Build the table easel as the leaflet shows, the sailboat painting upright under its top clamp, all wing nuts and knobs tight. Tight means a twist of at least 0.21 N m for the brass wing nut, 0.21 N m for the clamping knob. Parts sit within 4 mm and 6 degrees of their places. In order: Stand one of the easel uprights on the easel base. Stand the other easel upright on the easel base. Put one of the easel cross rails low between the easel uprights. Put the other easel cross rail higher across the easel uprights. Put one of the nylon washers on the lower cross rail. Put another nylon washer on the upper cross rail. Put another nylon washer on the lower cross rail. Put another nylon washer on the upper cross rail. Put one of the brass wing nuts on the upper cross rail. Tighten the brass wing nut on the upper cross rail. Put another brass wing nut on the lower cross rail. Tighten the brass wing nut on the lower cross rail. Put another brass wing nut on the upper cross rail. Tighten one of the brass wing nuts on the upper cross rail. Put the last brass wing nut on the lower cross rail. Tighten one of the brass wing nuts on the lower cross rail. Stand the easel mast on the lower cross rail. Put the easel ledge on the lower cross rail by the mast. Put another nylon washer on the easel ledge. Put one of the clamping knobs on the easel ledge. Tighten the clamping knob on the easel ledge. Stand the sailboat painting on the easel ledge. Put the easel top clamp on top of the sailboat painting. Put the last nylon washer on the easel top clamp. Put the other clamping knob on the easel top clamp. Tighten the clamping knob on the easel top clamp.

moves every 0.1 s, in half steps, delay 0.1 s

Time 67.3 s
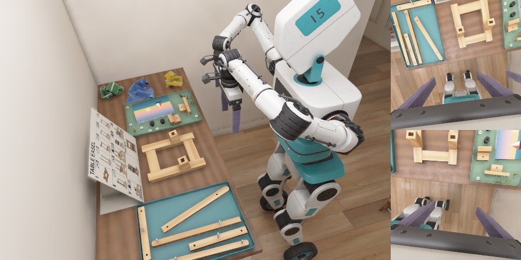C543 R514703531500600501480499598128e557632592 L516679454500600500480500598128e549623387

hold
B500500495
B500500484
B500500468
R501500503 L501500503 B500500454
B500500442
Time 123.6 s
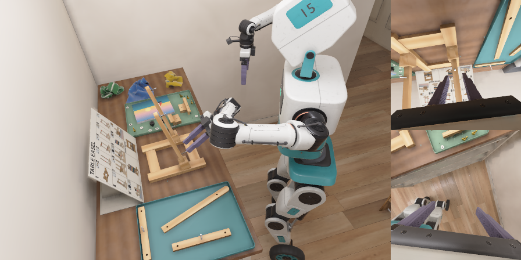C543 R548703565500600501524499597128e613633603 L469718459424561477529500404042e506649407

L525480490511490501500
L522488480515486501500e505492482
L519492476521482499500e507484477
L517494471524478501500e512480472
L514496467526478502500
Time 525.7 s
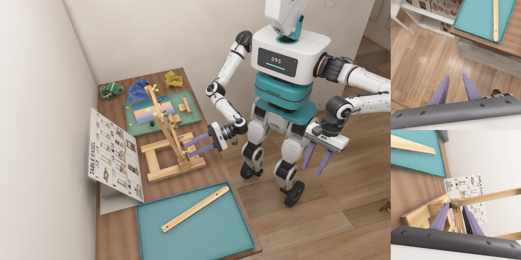C543 R468727461407521471474405517042e506712551 L586708408481596482431500572042e670655442

R500500500596478526500
R501500498598476527500
R501500498598476527500e481458488
R500500500596478528500
R500498500596478528500
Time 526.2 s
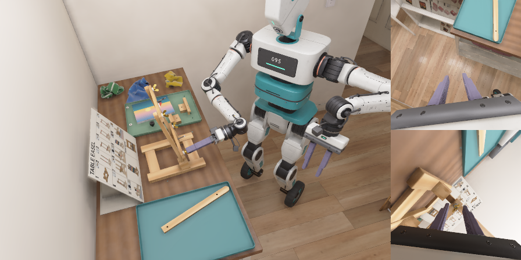C543 R468727461407521470505428431042e501703548 L586708408481596482431500572042e670655442

R501500498598478527500
R501502498598478527500
R500502500596478526500
R502500501596478526500e494454486
R502500501596476526500
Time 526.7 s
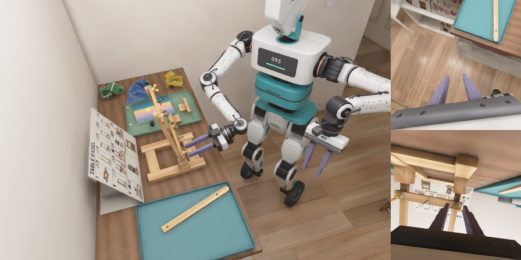C543 R468727460407522471532514406042e499692544 L586708408481596482431500572042e670655442

R500500500598478527500
R498500499598478527500
R498500499596478526500
R500500500596478526500
R502498501593478525500
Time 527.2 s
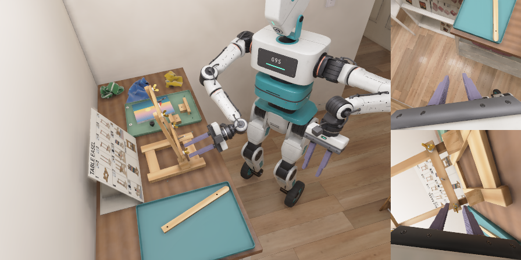C543 R468727460407522471532588465042e499681540 L586708408481596482431500572042e670656442

R502498501562486515500
R500500500
hold
R500500500500500500496
R500500500
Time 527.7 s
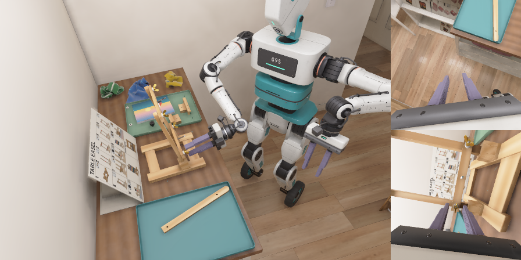C543 R468727460407523472521597511042e501675538 L586708408481596482431500572042e670656442

hold
R500500500498500499496
hold
R500500500500500500496
hold
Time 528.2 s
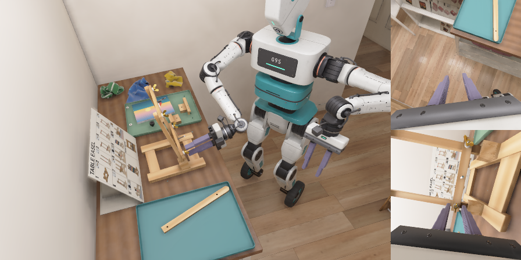C543 R468727460407523472521597510035e500675538 L586708408481596482431500572042e670656442

R500500500500500500496
hold
R500500500500500500496
hold
R500500500500500500496
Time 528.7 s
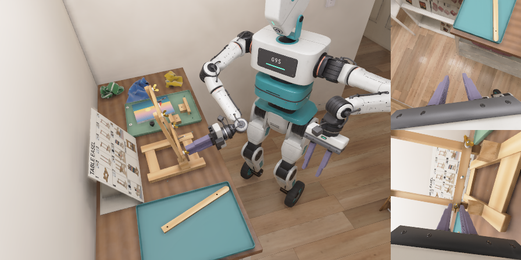C543 R468727460407523472521597510023e500675538 L586708408481596482431500572042e670656442

hold
R500500500500500500496
hold
R500500500500500500496
hold
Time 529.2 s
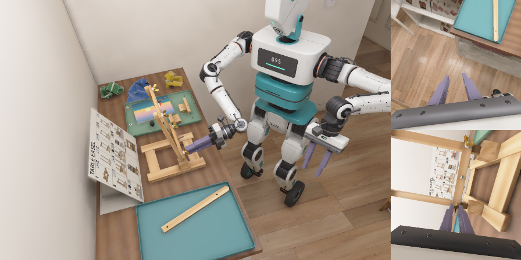C543 R468727460407523472521597511015e500675538 L586708408481596482431500572042e670656442

R500500500500500500497
hold
R500500500500500500497
hold
hold
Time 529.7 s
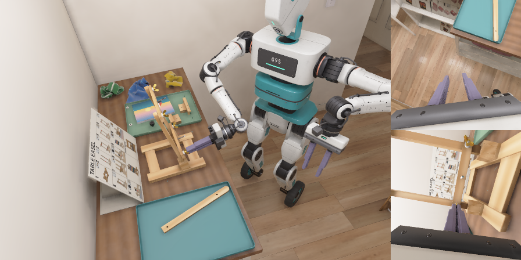C543 R468727460407523472521597510002e500675538 L586708408481596482431500572042e670656442

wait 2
R500500500459510488500
R500500500418520476500
R500500500404522472500
R500500500404522474500
R500500500402524473500e498536513
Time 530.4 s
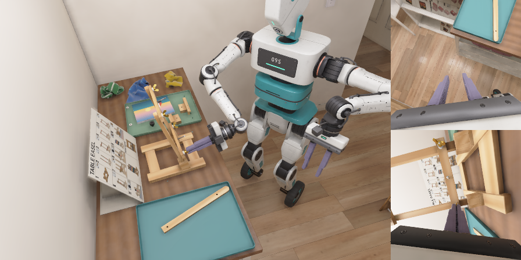C543 R468727460407523471533586462002e499681540 L586708408481596482431500572042e670656442

R500500500402524473500
R500500500402522473500
R500500500402522473500
R500500500404522472500
R497500501404522472500
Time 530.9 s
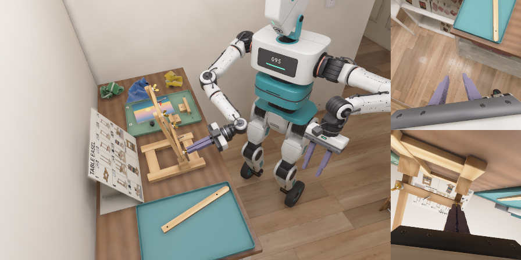C543 R468727460407522470532510406002e498692545 L586708408481596482431500572042e670656442

R497500501402524473500
R497500501402524473500
R499500502403524471500e512534511
R499500502404524472500
R500500500404524474500
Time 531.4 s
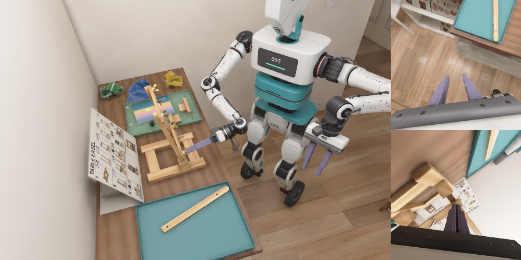C543 R468727461407522470503425434002e501703548 L586708408481596482431500572042e670655442

R499500502402524473500
R499502502402522473500
R499502502404524472500e519530507
R499502502403524471500
R499502502403522471500
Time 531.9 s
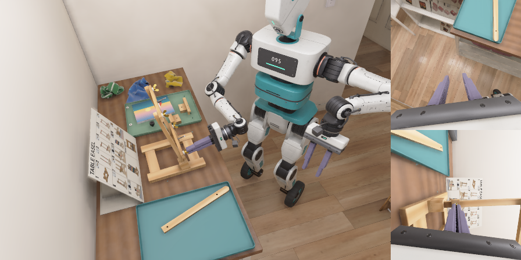C543 R468727461407521471473406520002e507713551 L586708408481596482431500572042e670656442

R499502502404522472500
R499504502404524472500e528524503
R499504502403524471500
R499502502403524471500
R499502502403524471500
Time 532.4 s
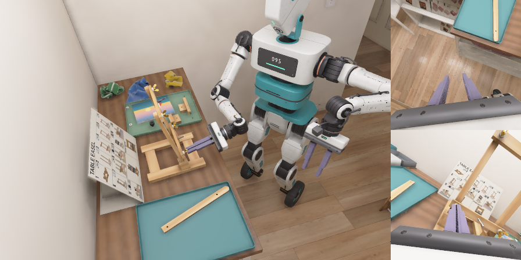C543 R468727460406521472466470589002e514721553 L586708408481596482431500572042e670655442

R499502502403522471500e528520503
R499502502403522471500
R499502502403524471500
R500502500403524471500e530516497
R500502500403524471500
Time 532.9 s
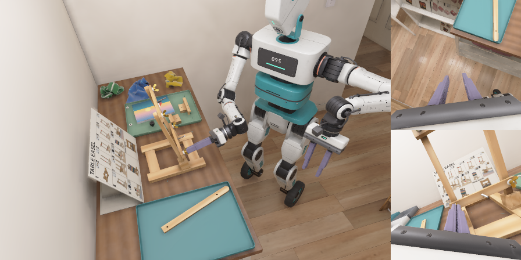C543 R468727460407522472491561579002e523726553 L586708408481596482431500572042e670655442

R500502500403522471500
R500502500411520473500
R500502500444514483500
hold
hold
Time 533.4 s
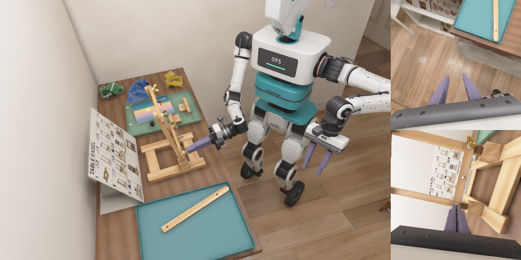C543 R468727460407523472520597512002e530730553 L586708408481596482431500572042e670656442

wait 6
R500500500500500500540
hold
hold
hold
hold
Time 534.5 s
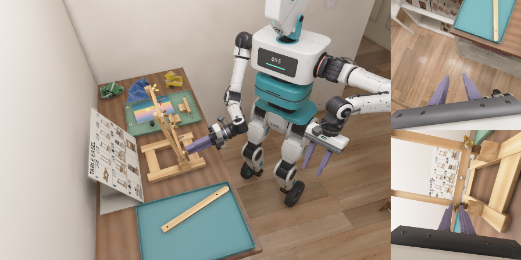C543 R468727460407523472520597511030e530730553 L586708408481596482431500572042e670656442

hold
R500500500518496505500e488494501
R500500500557486515500
R499500502586480525500
R500500500596478528500e466488501
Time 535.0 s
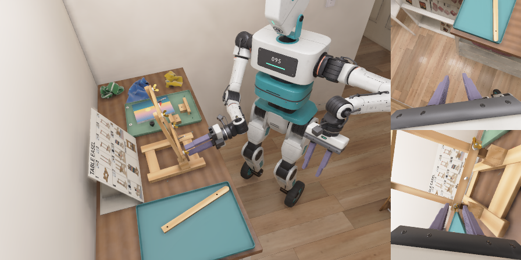C543 R468727460407523472514594530042e528729553 L586708408481596482431500572042e670655442

R498500499598478527500
R497500501598478527500
R499500502596476526500
R500500500596476526500e466478501
R499498497598478527500
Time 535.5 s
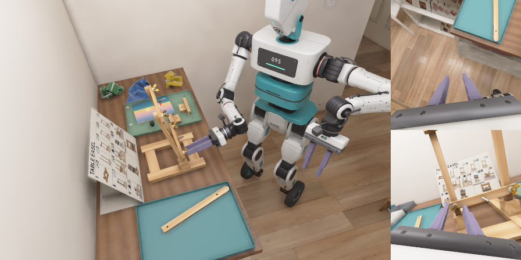C543 R468728461407522472480533592042e520725554 L586708408481596482431500572042e670656442

R498500499597478529500
R500502500598478527500
R500500500598478527500e469472495
R501500498596478526500
R500500500596478526500
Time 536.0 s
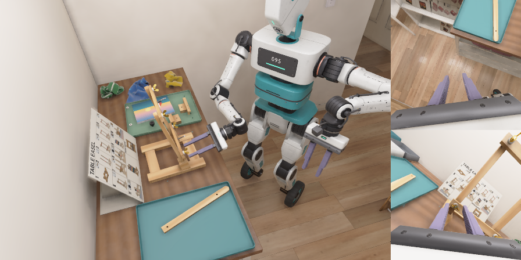C543 R467728461406521472465442573042e511718552 L586708408481596482431500572042e670655442

R500500500598476527500
R503498499598476527500e472464493
R500500500596478528500
R500500500596478528500
R500500500598478527500
